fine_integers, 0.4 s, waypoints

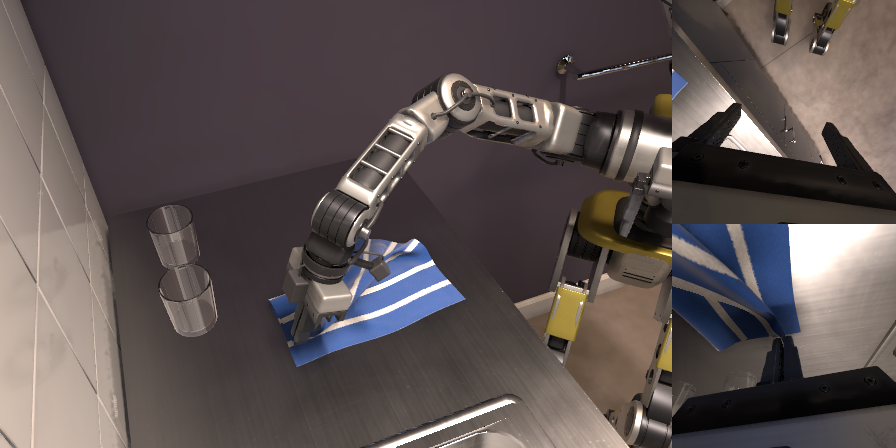R 582 -510 955, 25 -22 -94, 65 76 0, 3. L 337 -55 1102, 0 0 -100, 0 100 0, 110. Camera 1041 -223 1637, -68 -33 -66, -41 91 -3
58205,-51036,95499,9761,26427,-1731,256,33716,-5471,110152,-6,31413,1,11000

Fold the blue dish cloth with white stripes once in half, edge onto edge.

59226,-50482,93483,9722,26291,-1719,1756,33703,-5470,110154,-5,31416,1,11000
